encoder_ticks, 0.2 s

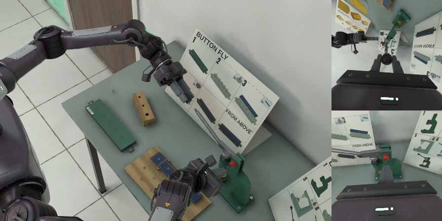R joints 112 66 -124 115 -26 -28 -65, 621 -242 204, 81 14 -57, 17 -99 0, 0. L joints 73 36 -65 71 -50 33 81, 644 19 268, 15 -93 -35, 82 31 -47, 29. Torso joints 711. Base. Camera 165 -725 1388, 28 52 -80, 88 -47 0
3324,2797,639,3351,1752,1734,1310,0,2882,2454,1313,2858,1480,2421,2974,29,711,0,0,2048

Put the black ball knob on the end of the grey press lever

3323,2793,640,3347,1752,1735,1312,0,2882,2449,1313,2856,1482,2418,2975,0,711,0,0,2048
